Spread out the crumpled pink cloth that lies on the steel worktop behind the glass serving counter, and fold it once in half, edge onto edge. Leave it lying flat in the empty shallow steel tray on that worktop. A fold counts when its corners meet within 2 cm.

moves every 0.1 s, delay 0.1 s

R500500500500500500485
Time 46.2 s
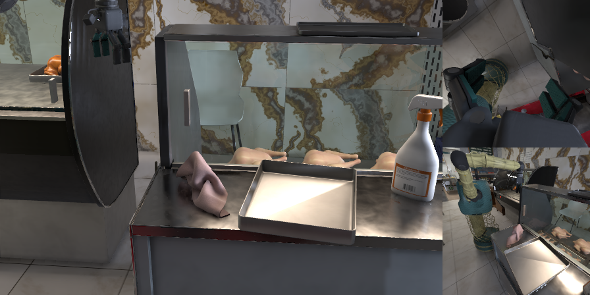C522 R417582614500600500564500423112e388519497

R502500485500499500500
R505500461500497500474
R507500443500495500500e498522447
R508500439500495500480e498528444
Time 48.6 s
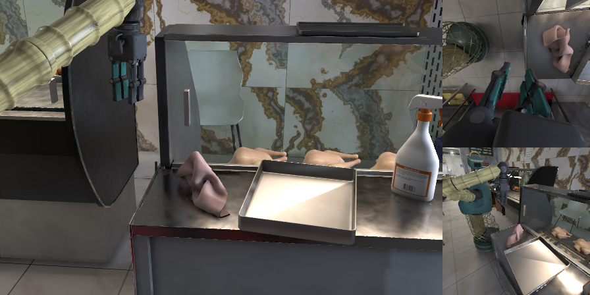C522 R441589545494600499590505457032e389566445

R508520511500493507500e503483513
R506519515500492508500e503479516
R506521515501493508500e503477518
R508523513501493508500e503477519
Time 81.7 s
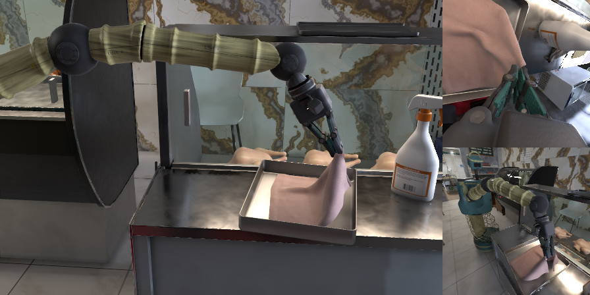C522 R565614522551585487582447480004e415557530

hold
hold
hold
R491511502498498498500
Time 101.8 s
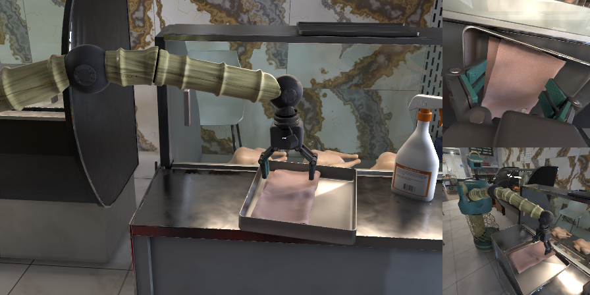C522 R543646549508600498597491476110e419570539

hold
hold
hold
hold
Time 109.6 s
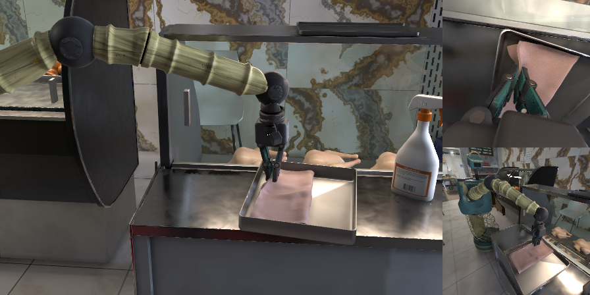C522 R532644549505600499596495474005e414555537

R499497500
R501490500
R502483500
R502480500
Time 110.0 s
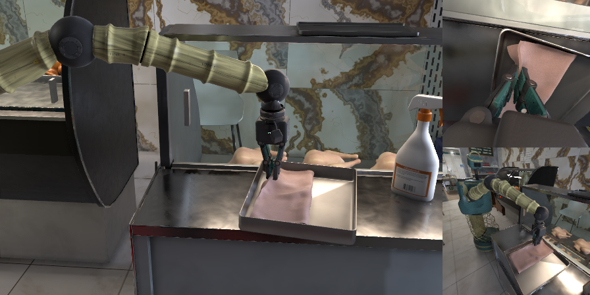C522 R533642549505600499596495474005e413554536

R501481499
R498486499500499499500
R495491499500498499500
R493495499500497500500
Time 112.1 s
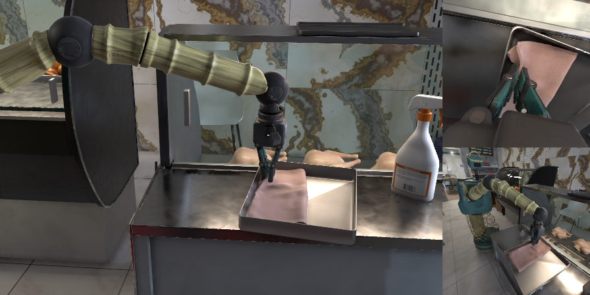C522 R529644548500600500597500478006e414554534

R501497500
R501486499500502500500
R500477497500506500509
R500479495500515500500
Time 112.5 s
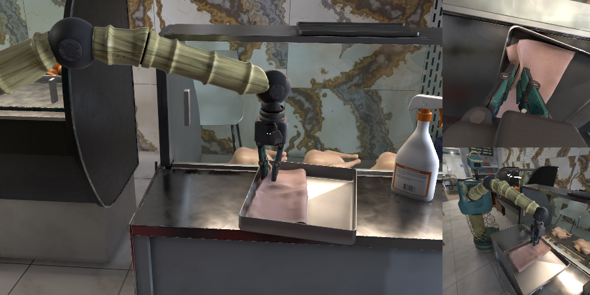C522 R530642548500600500597500476015e414554534

R501488493500523500511
R502497491500528500500e500501506
R502501489500532500512
R502501489500533500500
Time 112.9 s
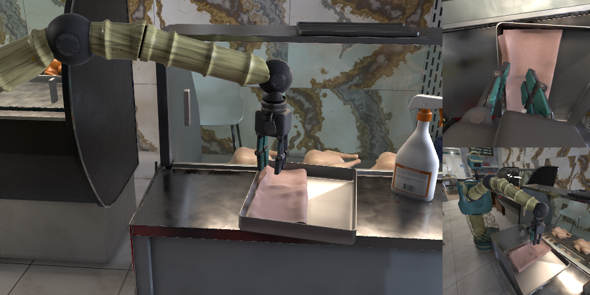C522 R531636544500600501585500447035e413553535

R501500489500532500512
R502501489500532500500
R502501489500533500512
R502501489500533501500
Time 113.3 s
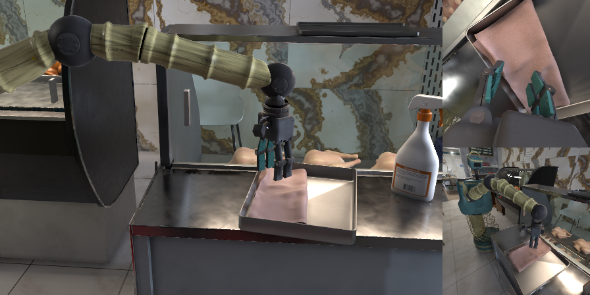C522 R532637539500600501549500413058e413554536

R502501489500532501511
R502502488499532500500
R501501489499531500500
R500499494500519500500
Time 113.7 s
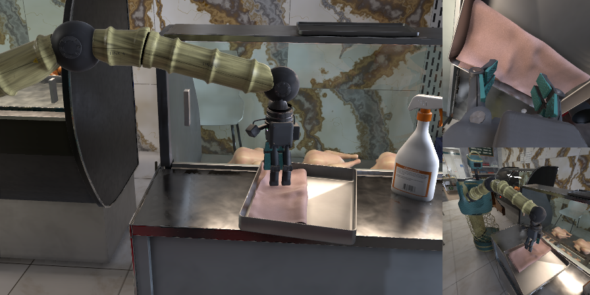C522 R533638534500600500501500400080e414557537

hold
hold
hold
R499507501
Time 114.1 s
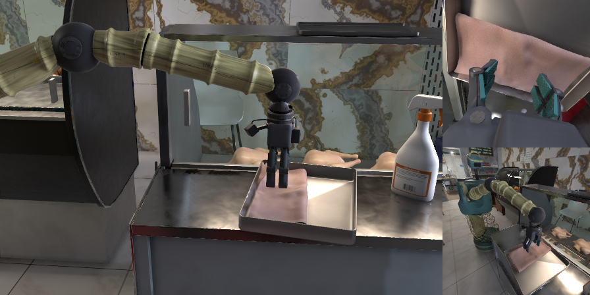C522 R533638532500600500484500401080e415558537

R498514501
R498517501
R499516501
R499516501
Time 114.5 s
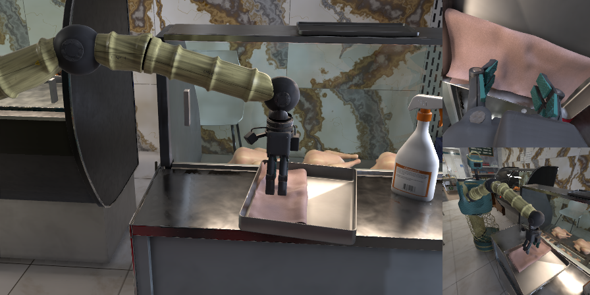C522 R533644532500600500485500401080e415559537

R500515500500501499500
R505509496500503499500
R510502492500505499500
R514503490500505499500
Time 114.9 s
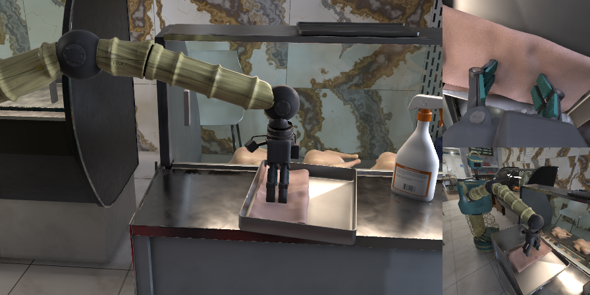C522 R534648531501600500482500402080e416562537

R514501491500505499500
R507491494
R499481497500501500497
R494474498
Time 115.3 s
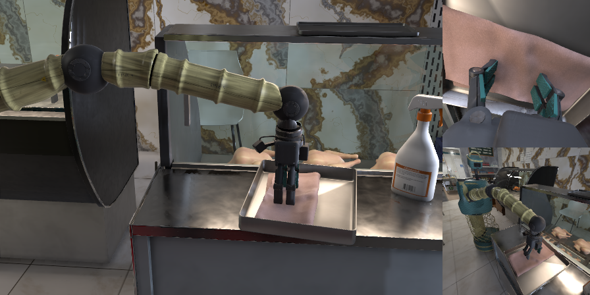C522 R539646528501600500476500403080e419570534

R492473496499499499481
R488477492498496495500e484459509
R484482487496493490474
R480482482495491487500
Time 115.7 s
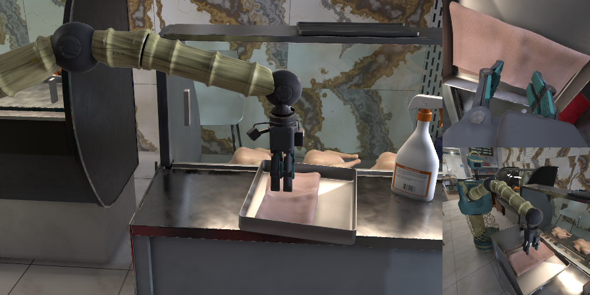C522 R535637525506600499480500402056e415557535

R478481479495490486500
R483487483496492490500
R492494493
hold
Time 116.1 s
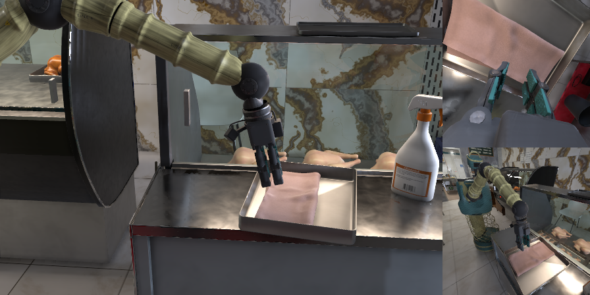C522 R527631518524597495493497400040e402533535

R501501501499500500500
hold
R498497501500500500533
R503507512502504505500e511515496
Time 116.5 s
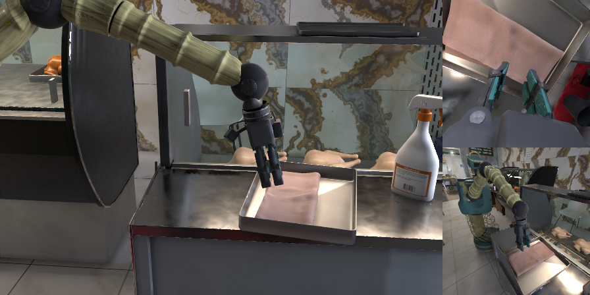C522 R527631518524597494493496400040e401532536

R511523527505510514500e527544489
R514532531505512517533e534561489
R511532524504510513500
R505526516504506508500
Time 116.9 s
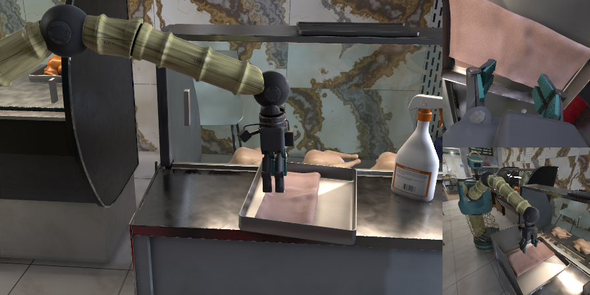C522 R532641528505600498480499402087e411548533

R500520509
R501515503
R507506501500500499500
R513502499
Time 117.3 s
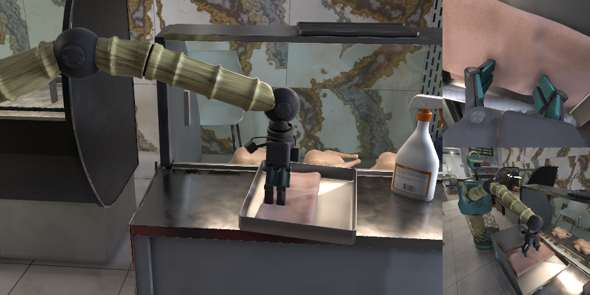C522 R534649531500600500476500403087e416560534

R516503498500500499500
R514499496
R506489497500499499500
R498480503500497499500
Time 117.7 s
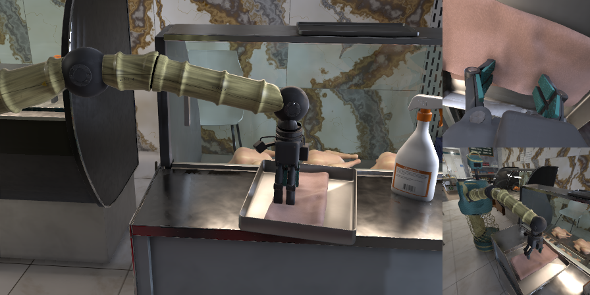C522 R540648530501600500476500403087e419571532

R493478509499496499500
R490484514498494500500
R487494519498492501500
R485501521498491501500
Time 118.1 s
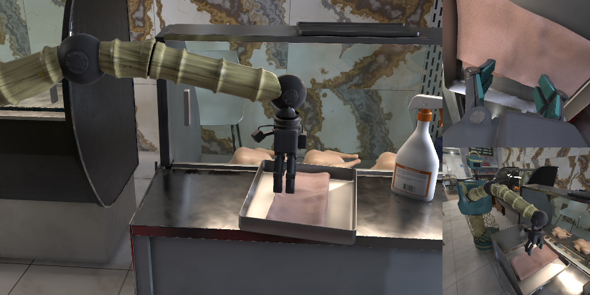C522 R537642534501600499484499401087e417563535

R486505521497490501500
R490505516498492501500
R496506506
hold
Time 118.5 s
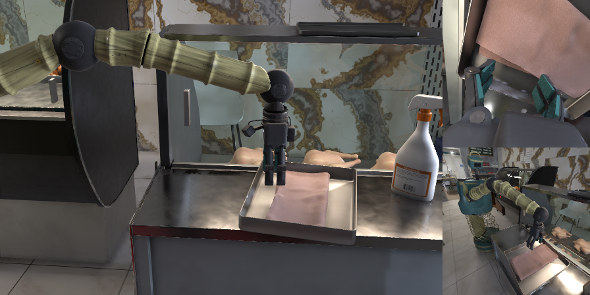C522 R532643542501600496496496400087e414558540

hold
hold
R497496502
R498498502
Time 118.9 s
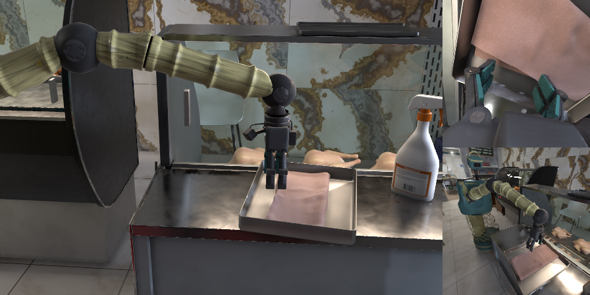C522 R532644541500600496496496400087e414558540

R497503501
R497509499
R497510499
R497508501
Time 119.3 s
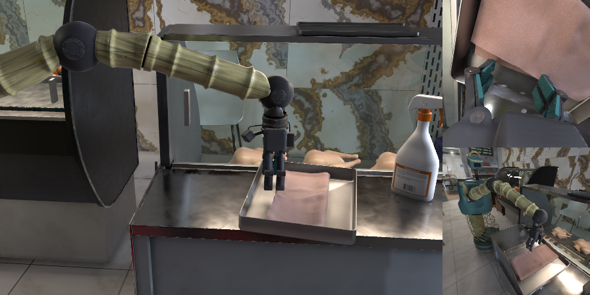C522 R531646542500600496496496400087e414558540

R498507502
R499507501
R500505500
R499502500500500500506
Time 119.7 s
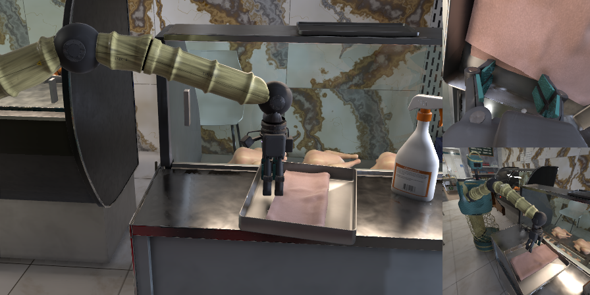C522 R531649542500600496496496400087e415559540

R499501498
R499503496500500501513
R499504495
R499502495
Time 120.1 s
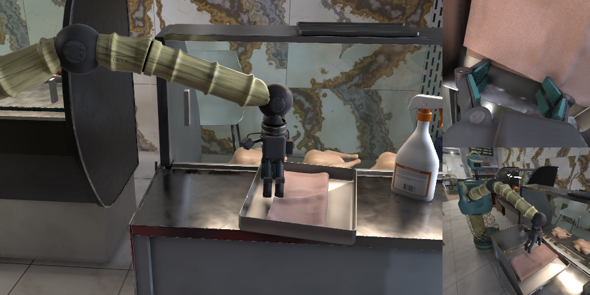C522 R531651541499600496496496400100e415559540

R499501497
hold
hold
R499501500500500500500
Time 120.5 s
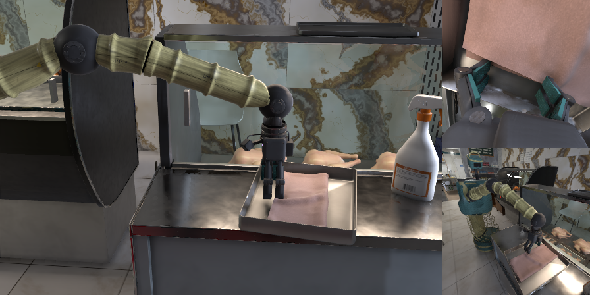C522 R531651540500600496496496400100e415559539

hold
hold
R499502500500500500505
R499503500500500500510
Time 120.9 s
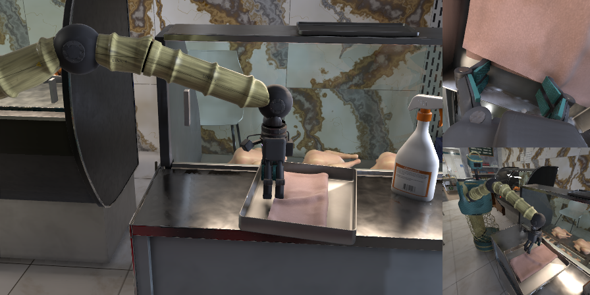C522 R531651540500600497496497400100e415559539

R499504499
R500503500
hold
hold
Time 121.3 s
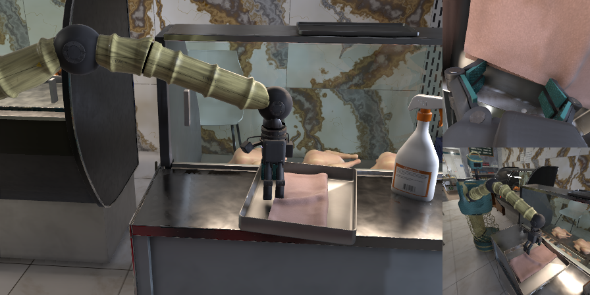C522 R531652540500600497496497400111e415559538

hold
R499491500
R499482500500500500495
R499477498
R498477494499500499474
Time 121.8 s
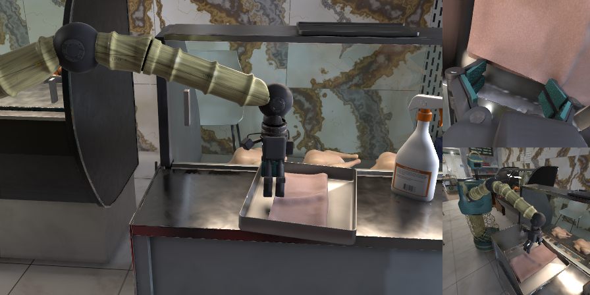C522 R531648539500600497496497400110e414557538

R497477483499501495500
R495477473499501491467
R493476468499501490500
R493476468499501490467
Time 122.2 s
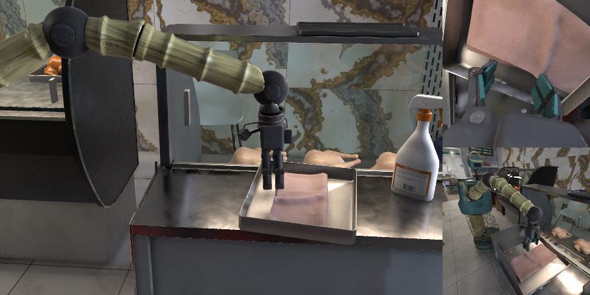C522 R530639532507600496495496400073e410546534

R494477468499501490500
R494479470499502491500
R496486481499501494500
hold
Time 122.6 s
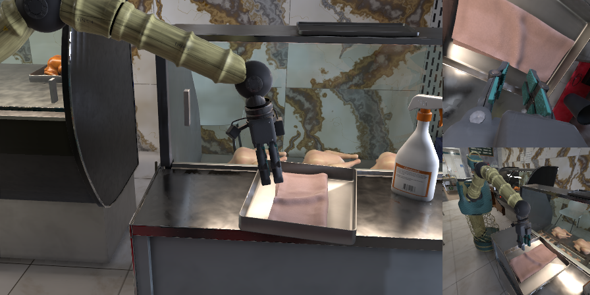C522 R527630519522597495493496400040e401531527

hold
hold
hold
hold
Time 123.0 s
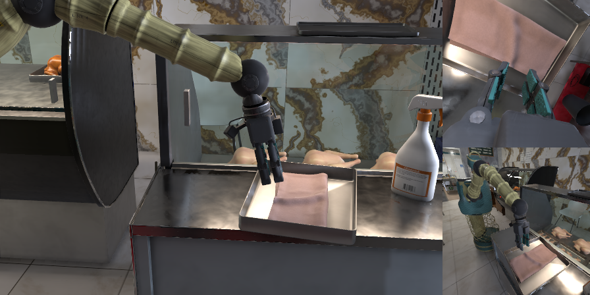C522 R527629517524597494493496400040e400530526

hold
R499499501
hold
hold
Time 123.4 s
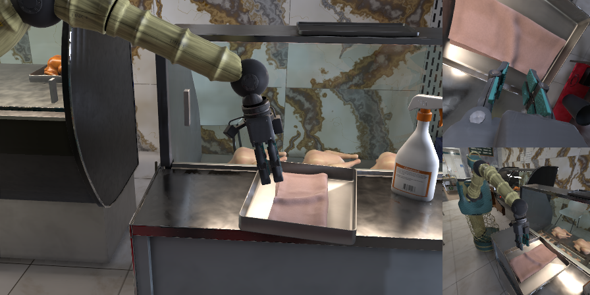C522 R527629517524597494493496400040e400530527

hold
hold
R507509501501502505520
R514518503503503510540
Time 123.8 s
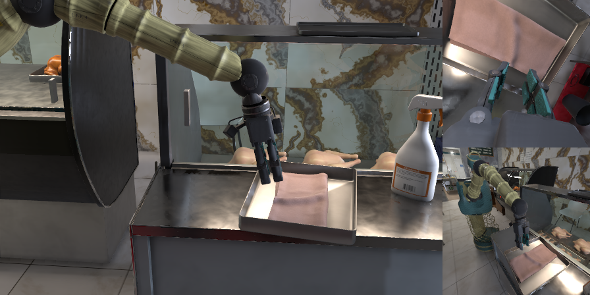C522 R527629517524597494493496400040e400530527

R518526503503503511500
R517525502503503511531
R513521503503503510500
R509519503503502508500
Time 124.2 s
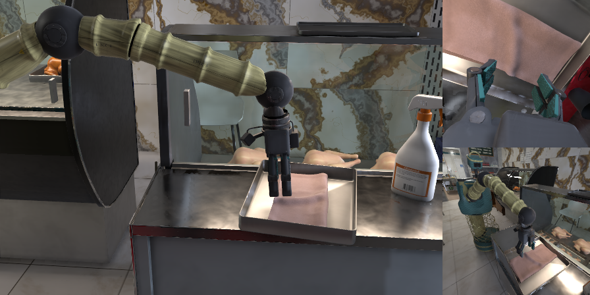C522 R534638518508600497488498401091e412550526

R505517503502501504500
R501516501
R498514501
R498513501500500500504
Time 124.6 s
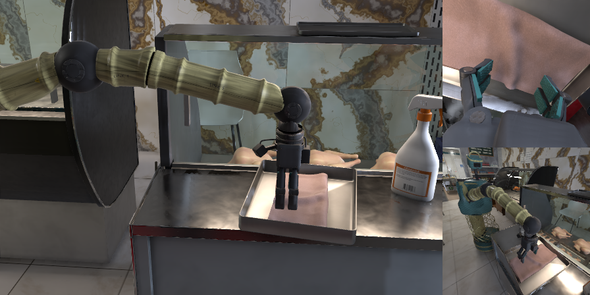C522 R537646518500600500486500401094e418566526

R498508501
R498504499500500500506
R498502498
R500503497500500500503
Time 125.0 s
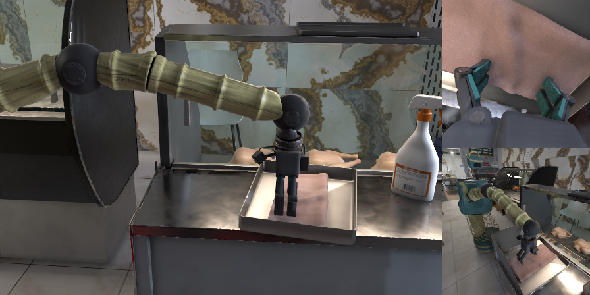C522 R537650518500600500486500401103e418567525

R501504496
R500504496
hold
hold
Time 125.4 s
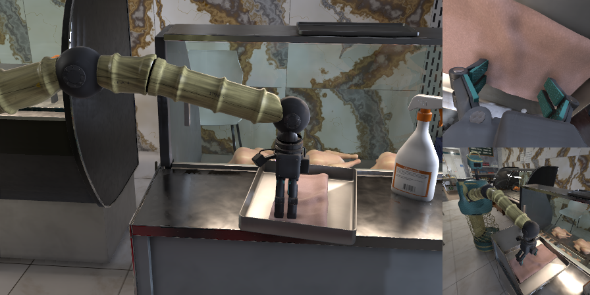C522 R537651517499600500486500401106e419569525

hold
hold
R500501501
R500501503
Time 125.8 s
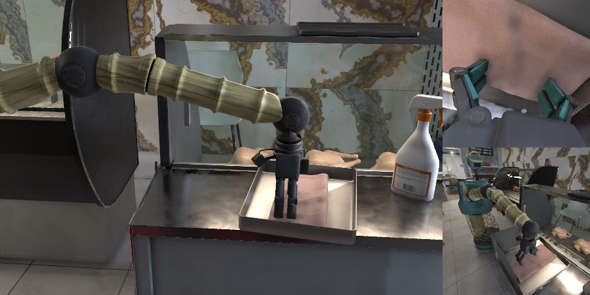C522 R537651517500600500486500401106e419569524

R500501504
R500501504
hold
R500498502
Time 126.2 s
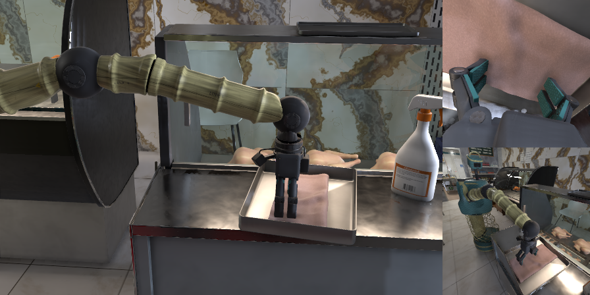C522 R537651518500600500486500401106e419570525

R499488501
R499476501
R497468500500500499500
R493468499500500499497
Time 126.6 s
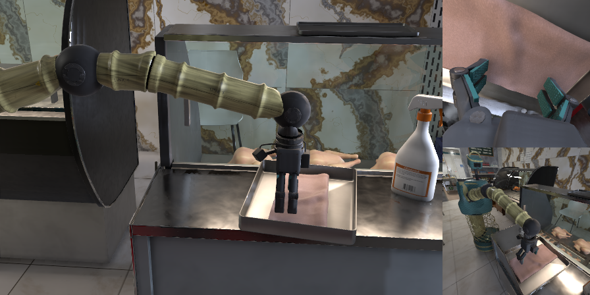C522 R537646518499600500486500401106e418567525

R485469495499497498500e486461505
R478469491498495496500e478446512
R472467487498494494500e472441515
R466464483497493493500e467440509
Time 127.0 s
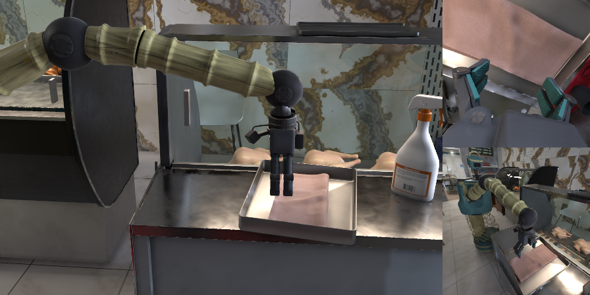C522 R532634516503600499490500400103e412549527

R462464480497492494495e464443498
R458467478498492497500
R457474474499493501500
R457482470500494504500
